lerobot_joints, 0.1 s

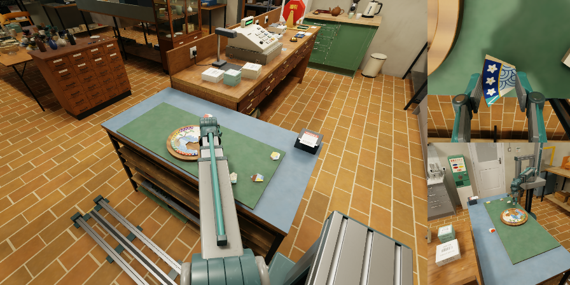R joints 49 90 40 41 0 -91 35, 402 -409 872, 0 1 -100, -99 -11 0, 42. Torso joints 605. Base. Camera 4 103 1601, 43 -60 -68, -81 -59 0
{"j1.pos": 49.4, "j2.pos": 90.5, "j3.pos": 40.5, "j4.pos": 40.6, "j5.pos": 0.2, "j6.pos": -90.7, "j7.pos": 34.5, "grip.pos": 44, "t1.pos": 605.0, "forward.pos": 0.0, "left.pos": 0.0, "turn_left.pos": 0.0}

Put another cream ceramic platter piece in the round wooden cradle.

{"j1.pos": 48.9, "j2.pos": 90.4, "j3.pos": 49.3, "j4.pos": 49.5, "j5.pos": 0.1, "j6.pos": -90.3, "j7.pos": 9.5, "grip.pos": 38, "t1.pos": 605.0, "forward.pos": 0.2, "left.pos": 0.0, "turn_left.pos": 0.0}
